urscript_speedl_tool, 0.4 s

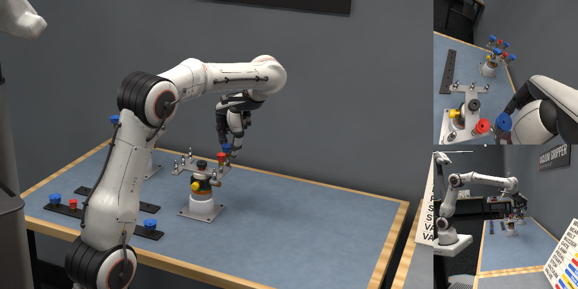R 46 719 1594, -2 100 1, -48 -2 88, 12, tips 22 43 176, 22 89 178, 9 64 89, -15 62 79, -31 59 72. Camera 917, 1 41 91, 100 -1 0

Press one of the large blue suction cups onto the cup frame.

speedl(in_tool([0.002, 0.001, 0.012, 0.00, 0.00, 0.00]), a=5)
rq_move(255)
set_thumb([0.000, 0.000, 0.000])
set_index([0.000, 0.000, 0.000])
set_middle([0.000, 0.000, 0.000])
set_ring([0.000, 0.000, 0.000])
set_little([0.000, 0.000, 0.000])
